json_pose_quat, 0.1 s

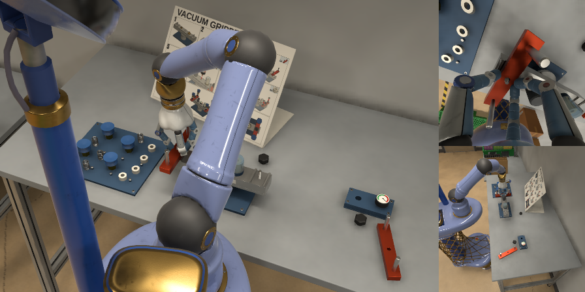R 470 89 116, -2 -9 -100, -26 -96 9, 20, tips 0 -29 146, 5 10 141, -7 10 141. Base. Camera -602 -137 1145, 73 9 -68, 13 -99 1
{"arm": {"position": [0.470, 0.089, 0.116], "rotation": [0.047, 0.990, -0.133, -0.003], "gripper": 0.020, "thumb": [0.000, -0.029, 0.146], "index": [0.005, 0.010, 0.141], "middle": [-0.007, 0.010, 0.141]}, "base": [0.000, 0.000, 0.000]}

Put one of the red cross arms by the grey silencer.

{"arm": {"position": [0.470, 0.088, 0.114], "gripper": 0.004, "thumb": [0.000, -0.009, 0.137], "index": [-0.003, -0.002, 0.133], "middle": [0.002, -0.002, 0.133]}}
